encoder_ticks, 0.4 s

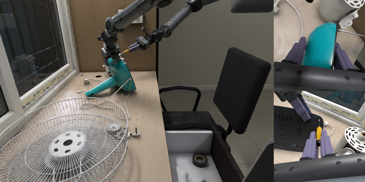R joints 76 3 -126 59 19 -4 -103, 652 165 211, 52 79 -32, 85 -42 32, 12. L joints 79 42 -111 55 -24 28 -85, 691 320 167, 41 -50 -76, -47 -83 29, 61. Torso joints 486. Base. Camera -49 1216 461, 49 -78 -40, -85 -52 -3
2910,2082,615,2723,2269,2003,871,12,2942,2531,790,2679,1776,2367,1084,61,486,0,0,2048

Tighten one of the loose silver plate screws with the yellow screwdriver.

2850,2107,752,2719,2189,2035,1086,0,2932,2530,787,2673,1782,2381,1076,24,486,0,0,2048
